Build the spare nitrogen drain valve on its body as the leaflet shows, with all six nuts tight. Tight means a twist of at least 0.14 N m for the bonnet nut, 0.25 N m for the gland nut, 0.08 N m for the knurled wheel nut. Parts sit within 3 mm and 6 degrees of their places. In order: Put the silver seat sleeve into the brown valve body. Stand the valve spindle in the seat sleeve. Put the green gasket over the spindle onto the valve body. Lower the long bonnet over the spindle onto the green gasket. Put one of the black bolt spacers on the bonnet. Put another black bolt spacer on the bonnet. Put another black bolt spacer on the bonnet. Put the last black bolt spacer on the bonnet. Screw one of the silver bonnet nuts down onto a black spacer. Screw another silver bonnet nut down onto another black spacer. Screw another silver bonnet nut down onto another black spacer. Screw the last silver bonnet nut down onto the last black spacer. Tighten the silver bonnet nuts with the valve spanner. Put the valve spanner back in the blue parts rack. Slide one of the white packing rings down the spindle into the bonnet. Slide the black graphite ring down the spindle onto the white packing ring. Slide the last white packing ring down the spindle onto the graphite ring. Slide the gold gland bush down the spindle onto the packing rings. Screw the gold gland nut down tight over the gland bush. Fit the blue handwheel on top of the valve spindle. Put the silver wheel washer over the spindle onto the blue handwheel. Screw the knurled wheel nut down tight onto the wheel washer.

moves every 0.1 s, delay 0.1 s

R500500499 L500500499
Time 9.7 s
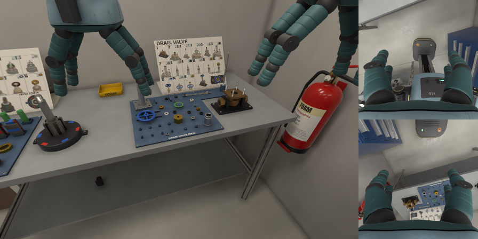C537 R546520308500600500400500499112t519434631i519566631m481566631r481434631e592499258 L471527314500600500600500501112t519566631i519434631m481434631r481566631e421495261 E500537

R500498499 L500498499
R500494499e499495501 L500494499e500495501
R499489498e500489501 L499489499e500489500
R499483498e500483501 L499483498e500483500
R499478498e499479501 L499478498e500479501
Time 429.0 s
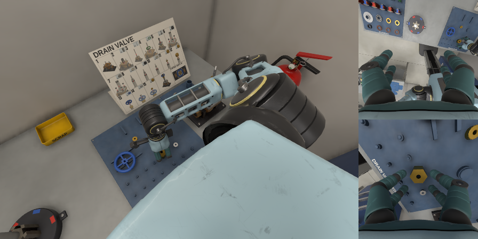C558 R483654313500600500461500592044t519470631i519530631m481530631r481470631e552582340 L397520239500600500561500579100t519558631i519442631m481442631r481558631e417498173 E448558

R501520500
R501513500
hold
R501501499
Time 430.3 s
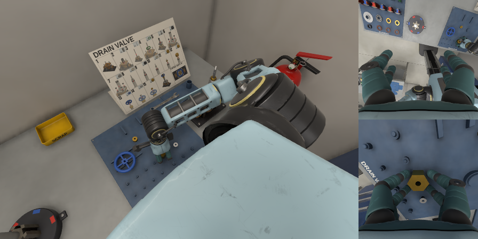C558 R483660313500600500461500592029t519479631i519524631m481523631r481478631e552584339 L397520239500600500561500579100t519558631i519442631m481442631r481558631e417498173 E448558

Rt500505500i500496500m500496500r500504500
Rt500505500m500496500r500504500
Rt500501500i500496500m500496500r500504500
Rt500499500m500501500r500504500
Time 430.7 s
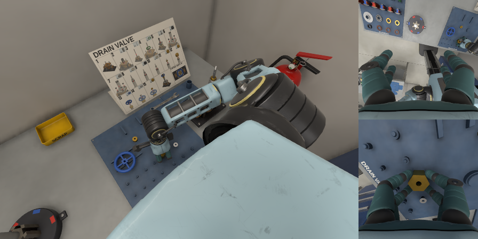C558 R483660313500600500461500592022t519483631i519521631m481520631r481481631e552584339 L397520239500600500561500579100t519558631i519442631m481442631r481558631e417498173 E448558

Rt500504499i500496499m500495499r500504499
Rt500511496i500488496m500486495r500513495
Rt500517494i500480492m500477491r500521491
Rt500516493i500477490m500476489r500523489
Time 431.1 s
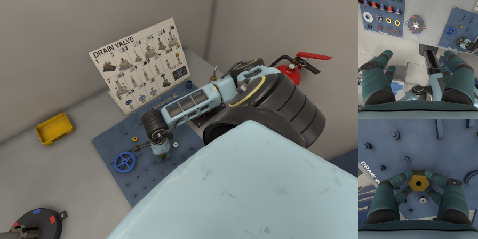C558 R483660313500600500461500592018t519485631i519519630m481519631r481483630e552584339 L397520239500600500561500579100t519558631i519442631m481442631r481558631e417498173 E448558

Rr500522490
hold
hold
R501490500
R501479500
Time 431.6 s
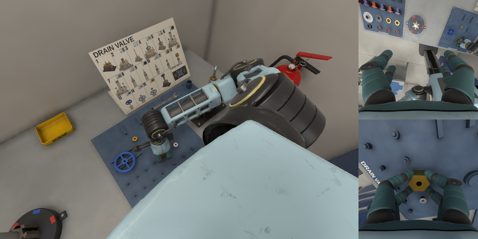C558 R483659313500600500461500592017t519485630i519519630m481519631r481484630e552584339 L397520239500600500561500579100t519558631i519442631m481442631r481558631e417498173 E448558

R503468504
R507460509
R513451518
R518445526
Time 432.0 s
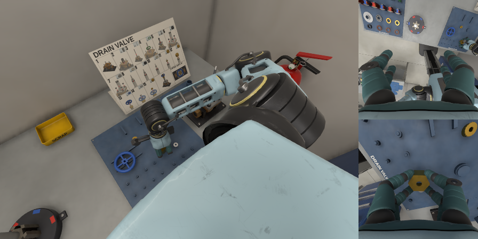C558 R485646316500600500461500592017t519485630i519519630m481518631r481484630e556576342 L397520239500600500561500579100t519558631i519442631m481442631r481558631e417498173 E448558

R522440532
R525439535
R527438536500499500500
R529439537
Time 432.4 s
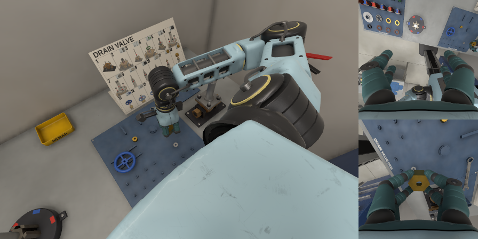C558 R493625328499600500460500592017t519485630i519519630m481518631r481484630e567555343 L397520239500600500561500579100t519558631i519442631m481442631r481558631e417498172 E448558

R531440538500499499500
R533441538500499499500
R535443539
R537445539500499499500
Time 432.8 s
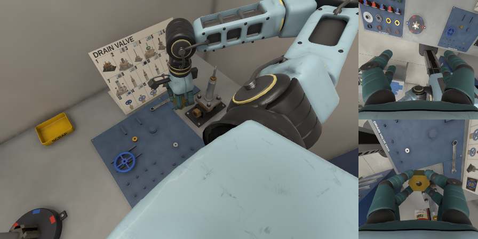C558 R504604342500600500459500591017t519485630i519519630m481518631r481484630e579534333 L397520239500600500561500579100t519558631i519442631m481442631r481558631e417498173 E448558

R540448540e523474466
R543452540500498500500e519483469
R544460539
R544470537
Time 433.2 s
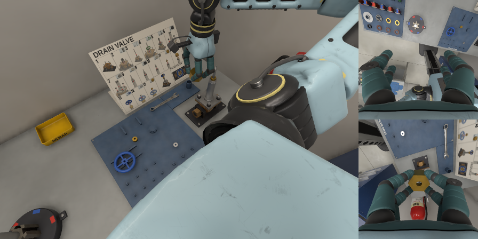C558 R519587356499600500457500590017t519485630i519519630m481518631r481484630e587526321 L397521239500600500561500579100t519558631i519442631m481442631r481558631e417498173 E448558

R540484534500500499500
R535495530
R527507524
R519515518
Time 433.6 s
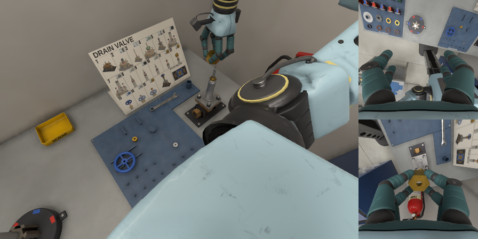C558 R531584367499600499457501590017t519485630i519519630m481518631r481484630e588524317 L397521239500600500561500579100t519558631i519442631m481442631r481558631e416499173 E448558

R511517510
R505515503
R502510499t499513495i501477490r501521491
R501505498
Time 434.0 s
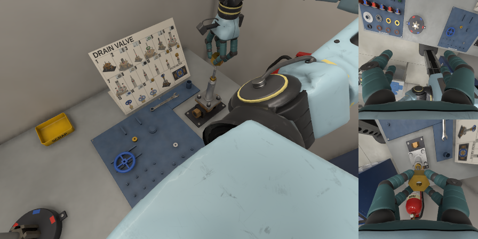C558 R534590370500600499457501590017t519485630i519519630m481518631r481484630e588525318 L397521239500600500561500579100t519558631i519442631m481442631r481558631e417498173 E448558

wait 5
R500499498
hold
hold
R500499498
hold
hold
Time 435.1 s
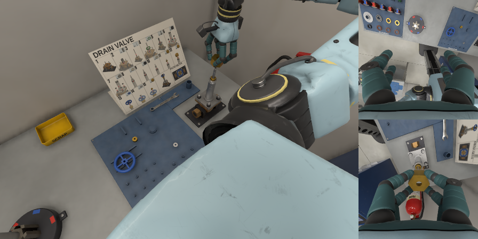C558 R534591370500600499457501590018t519485630i519519630m481518631r481484630e588525318 L397521239500600500561500579100t519558631i519442631m481442631r481558631e417499173 E448558

R500506497
R500513497
R500522497
R500527498
R500529498
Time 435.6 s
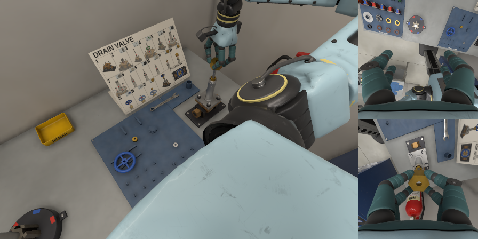C558 R533596370500600499457501590017t519485630i519519630m481518631r481484630e588525319 L397521239500600500561500579100t519558631i519442631m481442631r481558631e417499173 E448558

R500527498
R501523498
R501519498
R500514498
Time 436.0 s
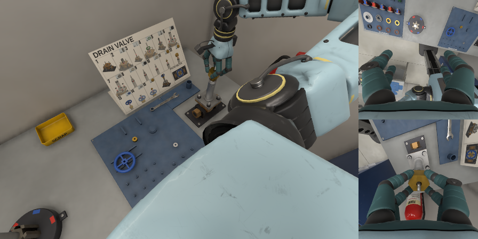C558 R534606370500600499457501590017t519485630i519519630m481518631r481484630e587526321 L397521239500600500561500579100t519558631i519442631m481442631r481558631e417498173 E448558

R500510498500502500500
R500505499500510500500
R500502498500521500500
R500500498500537500500
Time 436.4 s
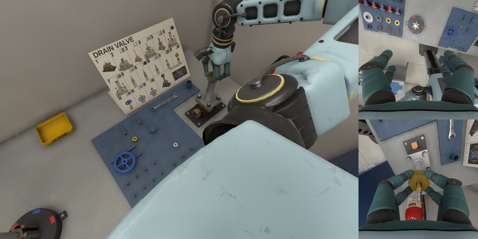C558 R533610370500600499464501593017t519485631i519519630m481518630r481484630e586527322 L397521239500600500561500579100t519558631i519442631m481442631r481558631e417499172 E448558

R500500498500550500500e499498500
R499500498500555500500
R499499498500551500500
R500499498500535500500
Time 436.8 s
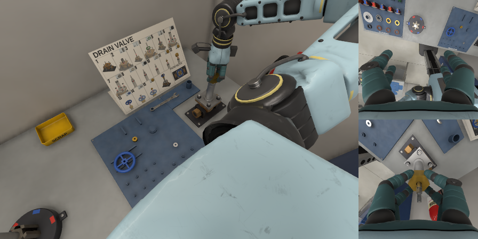C558 R533610370500600499521501598017t519485630i519519630m481518631r481484630e586526322 L397520239500600500561500579100t519558631i519442631m481442631r481558631e417498173 E448558

hold
Ri501477490m501476490r501521491
hold
hold
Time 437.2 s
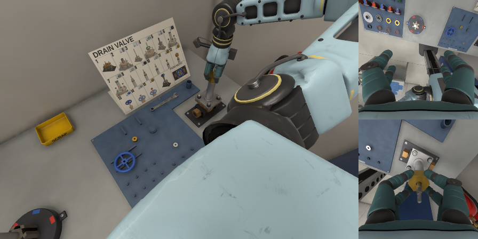C558 R533610370500600499542501591017t519485631i519519630m481518631r481484630e586525322 L397520239500600500561500579100t519558631i519442631m481442631r481558631e417498173 E448558

R499499499t500507498i501488496m501488496r501511496
R497499500501500500500t500501500i500500499m500500499r500501500
R492499503t500498500i500502500m500502500r500498500
R486499506t500496500i500504500m500504500r500496500
R477499511t500487500i500510500m500509500r500490500
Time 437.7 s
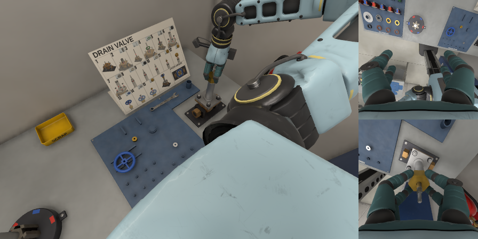C558 R532609371500600500542500591020t519484631i519520630m481522631r481481631e584526324 L397520239500600500561500579100t519558631i519442631m481442631r481558631e416498173 E448558

R470500512i500508500m500509499r500490499
R472500506m500506499r500493499
R486500495i500502501m500501500r500497500
R514499482m500498500r500500501e510489484
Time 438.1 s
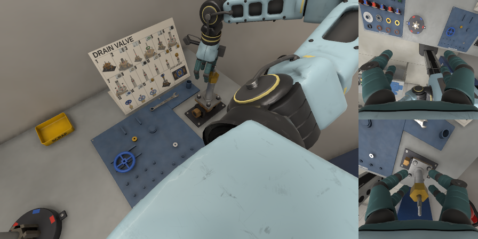C558 R523610373500600500542500591040t519472631i519528630m481532631r481470631e582531329 L397520239500600500561500579100t519558631i519442631m481442631r481558631e417498172 E448558

R538498477r500502500
R541498489r500502500
R526499506m500494500
R492499521m500495500
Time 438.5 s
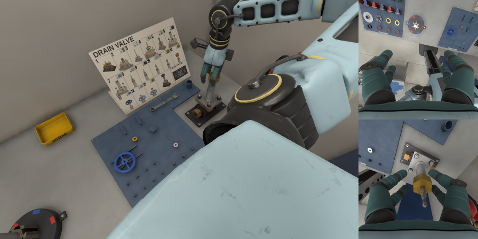C558 R533609369499600501542500591042t519471631i519529631m481532631r481471631e586525321 L397520239500600500561500579100t519558631i519442631m481442631r481558631e416498173 E448558

R465500525m500498500
R460501510
R475501492
R508500476
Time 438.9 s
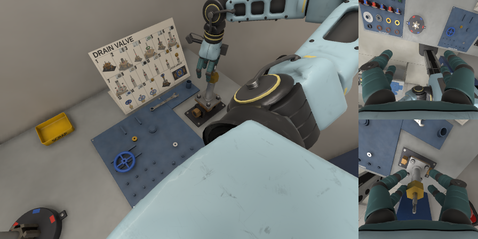C558 R524610375500600499542500591042t519471631i519529631m481529631r481469631e582531329 L397520239500600500561500579100t519558631i519442631m481442631r481558631e417498173 E448558

R536498472
R540497487
R526498505
R492499521m500495500
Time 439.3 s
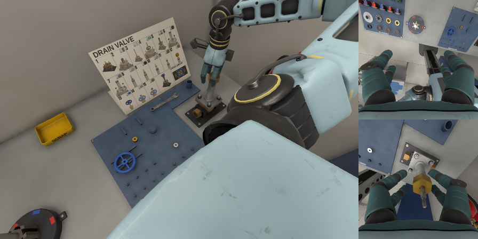C558 R533609369499600501542500591042t519471631i519529631m481531631r481471631e586524321 L397520239500600500561500579100t519558631i519442631m481442631r481558631e417498173 E448558

R465500525m500498500
R460501510
R475501492e496511509
R508500476m500501500r500503500
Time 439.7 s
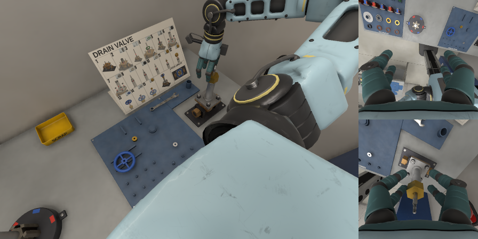C558 R524610375500600499542501591042t519471631i519529631m481528631r481469631e582531329 L397520239500600500561500579100t519558631i519442631m481442631r481558631e417498173 E448558

R536498472
R541497487
R526498505m500494499
R492499522
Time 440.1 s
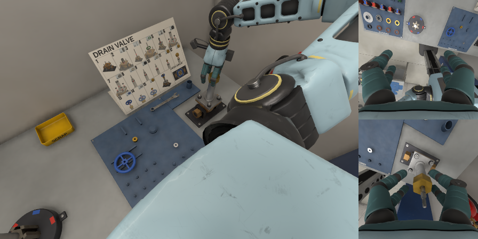C558 R533609369499600501542500591042t519471631i519529631m481532631r481471631e586525321 L397520239500600500561500579100t519558631i519442631m481442631r481558631e417498173 E448558

R465501525m500498500
R460502510
R474501492
R508500476
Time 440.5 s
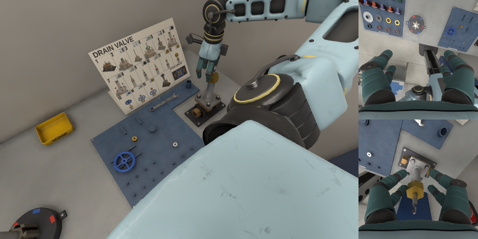C558 R524610375500600499542500591042t519471631i519529631m481529631r481470631e582531329 L397520239500600500561500579100t519558631i519442631m481442631r481558631e417498173 E448558

R536498472
R541497486
R526498505
R492499521m500495499
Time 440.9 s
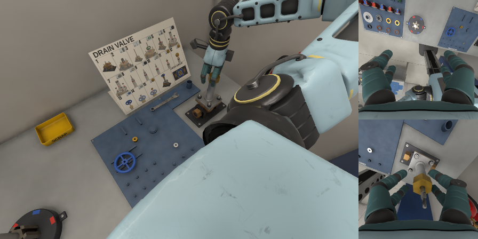C558 R533610369499600501542500591042t519471631i519529631m481531632r481471631e585524321 L397520239500600500561500579100t519558631i519442631m481442631r481558631e417498173 E448558

R465501525m500498500
R460501511
R475501493e495511510
R508500476e509490485
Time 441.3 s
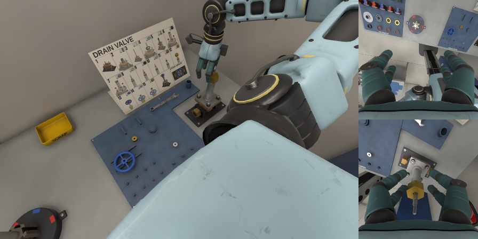C558 R524610375500600499542501591042t519471631i519529631m481528631r481470631e582531329 L397520239500600500561500579100t519558631i519442631m481442631r481558631e417498172 E448558

R535498472m500501500
R541497486
R527498504m500495499
R492499521m500495499
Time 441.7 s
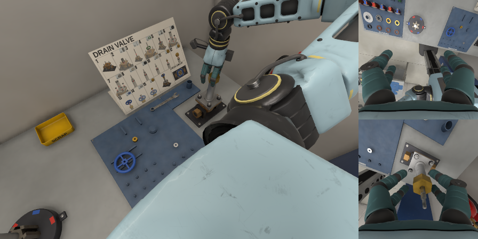C558 R533610369499600501542500591042t519471631i519529631m481532632r481471631e586525321 L397520239500600500561500579100t519558631i519442631m481442631r481558631e417498173 E448558

R465501526m500498500
R460501511m500499500
R475501492
R508500476
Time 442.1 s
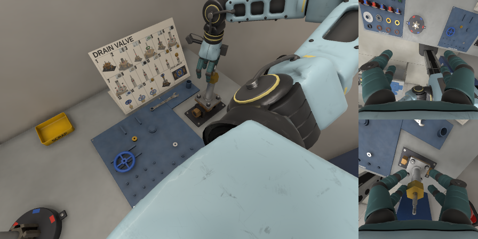C558 R524610375500600499542501591042t519471631i519529631m481529631r481470631e582531329 L397520239500600500561500579100t519558631i519442631m481442631r481558631e417498173 E448558

R535498470
R536497477
R521498485
Rm500493499
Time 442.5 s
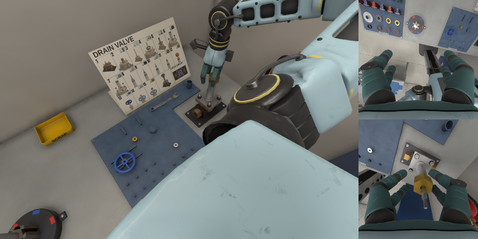C558 R532610367499600501542500591043t519471631i519530632m481533632r481471631e586523321 L397520239500600500561500579100t519558631i519442631m481442631r481558631e417498173 E448558

R500500499i500496499
Ri500494499
R501499500
R505499507i500495499
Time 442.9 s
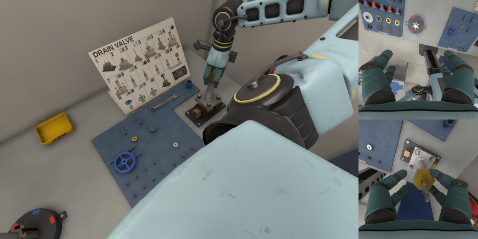C558 R533610367500600500542500591044t519471631i519532631m481529631r481471631e586523320 L397520239500600500561500579100t519558631i519442631m481442631r481558631e417498172 E448558

R505499516i500494499
R487499524i500496499m500501500
R466500524i500500501
R462501509i500502500
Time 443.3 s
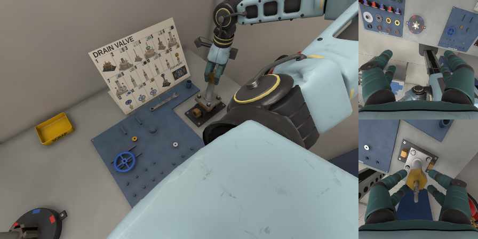C558 R531610373500600500542501591039t519471631i519527630m481528631r481469632e583528327 L397520239500600500561500579100t519558631i519442631m481442631r481558631e416498173 E448558

R475501491e496510509
R508500476e509489485
R535498473i500501500e517477469
R541497487
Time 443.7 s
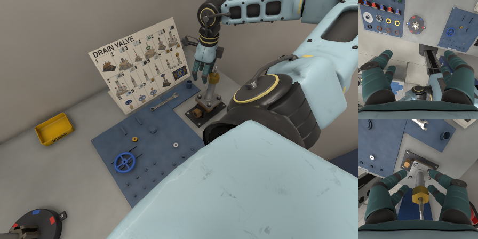C558 R526610370500600500542500591041t519471631i519528631m481531631r481471631e585527324 L397521239500600500561500579100t519558631i519442631m481442631r481558631e417498172 E448558

R526498505
R493499521m500495500
R465501525m500498500
R460501510
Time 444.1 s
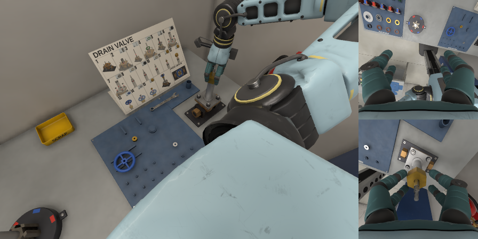C558 R531610374499600500542500591042t519471631i519529631m481529631r481469632e582529328 L397520239500600500561500579100t519558631i519442631m481442631r481558631e416499174 E448558

R474501492
R508500477
R536498472
R541497486
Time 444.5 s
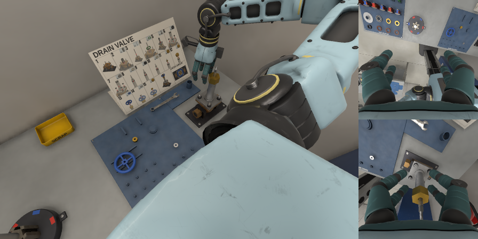C558 R527611370500600500542500591042t519471631i519529631m481531631r481471631e585526324 L397521239500600500561500579100t519558631i519442631m481442631r481558631e418498171 E448558

R526498504
R492499521
R465501526
R460501511
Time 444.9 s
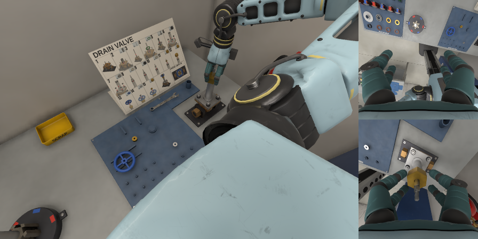C558 R531610374499600500542500591042t519471631i519529631m481529631r481469632e582528328 L397520239500600500561500579100t519558631i519442631m481442631r481558631e416499174 E448558

R475501492
R508500476e509489485
R535498472
R540497487
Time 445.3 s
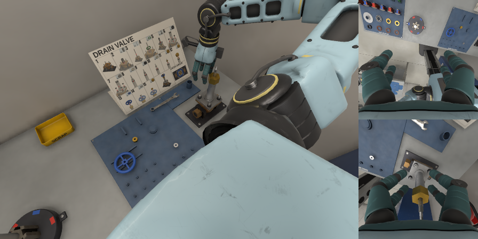C558 R527611370500600500542500591042t519471631i519529631m481531631r481471631e585527324 L397521239500600500561500579100t519558631i519442631m481442631r481558631e418498171 E448558

R526498505
R493499521m500495499
R465501525m500498500
R460502510
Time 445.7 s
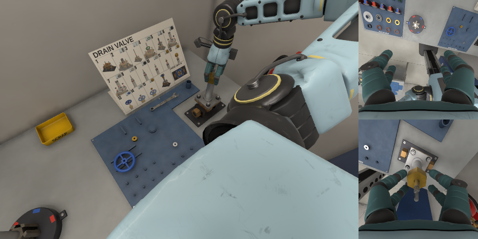C558 R531610374499600500542500591042t519471631i519529631m481529631r481469632e582529328 L396520239500600500561500579100t519558631i519442631m481442631r481558631e416499174 E448558

R475501492m500501500
R508500476m500501500
R536498472
R541497487
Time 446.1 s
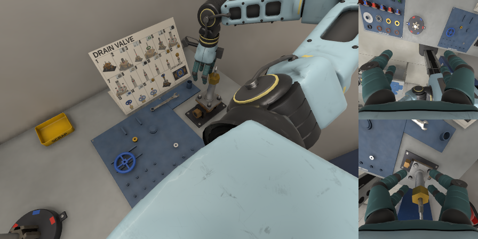C558 R527611370500600500542500591042t519471631i519529631m481531631r481471631e585526324 L397521239500600500561500579100t519558631i519442631m481442631r481558631e418498171 E448558

R526498505m500494499
R492499521
R465501525m500498500
R460501510
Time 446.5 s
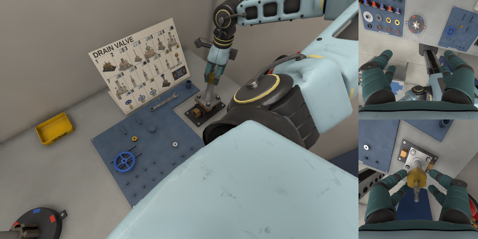C558 R531610374499600500542500591042t519471631i519529631m481529631r481469632e582528328 L396520239500600500561500579100t519558631i519442631m481442631r481558631e416499174 E448558

R475501493
R508500476e509489485
R536498472
R541497486
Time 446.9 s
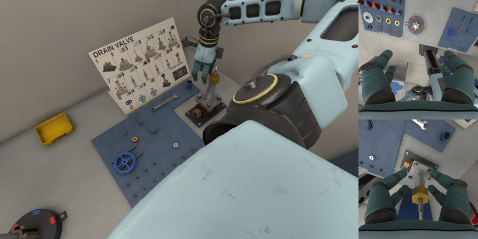C558 R527611370500600500542500591042t519471631i519529631m481531631r481471631e585526324 L397521239500600500561500579100t519558631i519442631m481442631r481558631e418498171 E448558

R526498505
R492499521m500495499
R466501526m500498500
R469501512
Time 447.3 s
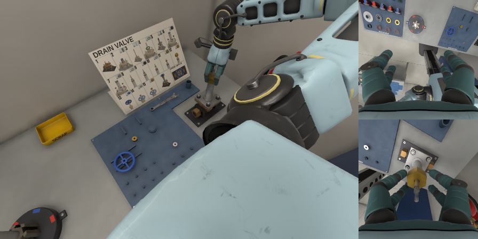C558 R531610374499600500542500591042t519471631i519529631m481529631r481469632e582528328 L396520239500600500561500579100t519558631i519442631m481442631r481558631e416499174 E448558

R490501496
R514500483r500504499
R527498480
R523498484m500501500
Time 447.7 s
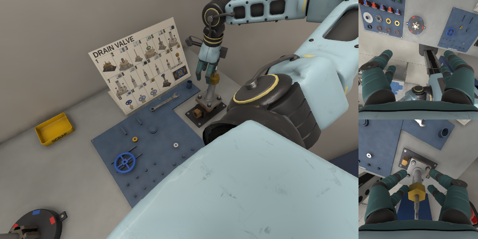C558 R529611372500600500542500591042t519471631i519529631m481528631r481471631e585526324 L397521239500600500561500579100t519558631i519442631m481442631r481558631e417498172 E448558

R512499492
Rr500499500
hold
hold
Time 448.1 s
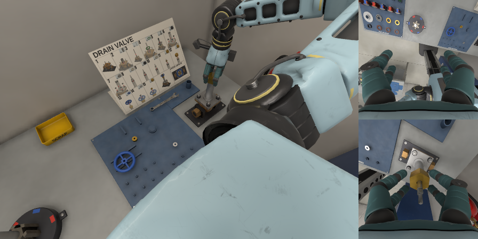C558 R533611370500600500542500591042t519471631i519529631m481529631r481472631e585524323 L397520239500600500561500579100t519558631i519442631m481442631r481558631e416498173 E448558

hold
hold
R502498497
R502498497
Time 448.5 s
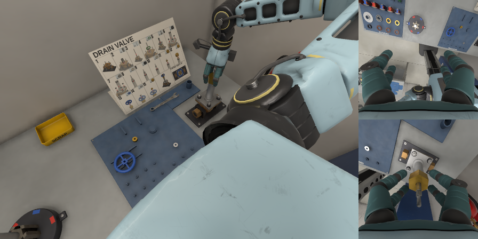C558 R533611370500600500542500591042t519471631i519529631m481529631r481471631e585524322 L397520239500600500561500579100t519558631i519442631m481442631r481558631e417498173 E448558

hold
hold
hold
hold
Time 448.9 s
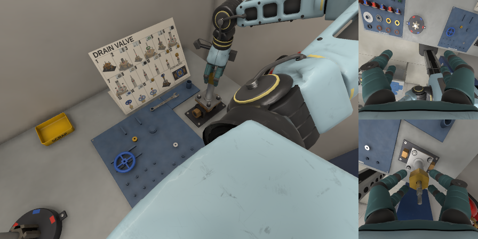C558 R534611370500600500542500591042t519471631i519529631m481529631r481471631e585524322 L397520239500600500561500579100t519558631i519442631m481442631r481558631e417498173 E448558

hold
R500499499500502500500t500505500i500495500m500495500r500504500
R500499499500504500500
R500500499500507500500t500505500m500495500r500504500
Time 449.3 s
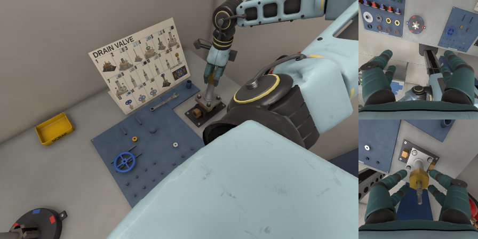C558 R533611370500600500543500590038t519473631i519527631m481528631r481472631e585524322 L397520239500600500561500579100t519558631i519442631m481442631r481558631e417498173 E448558

R500500499500509500500t500505500i500495500m500495500r500504500
R500499499500512500500t500505500i500495500m500495500r500504500
R500499498500517500500t500505500m500495500r500504500
R501499498500530500500t500505500i500501500m500495500r500504500
